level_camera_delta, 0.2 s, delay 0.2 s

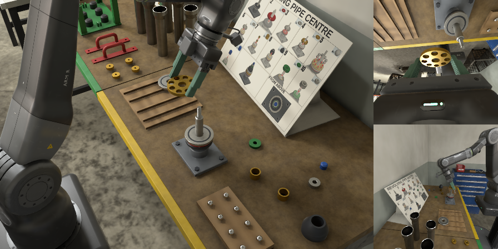R -22 612 786, -44 86 -24, 48 0 -88, 74. Base. Camera 809, -1 69 72, 100 2 0

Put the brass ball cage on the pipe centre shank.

R531500458500500500483 B500500500
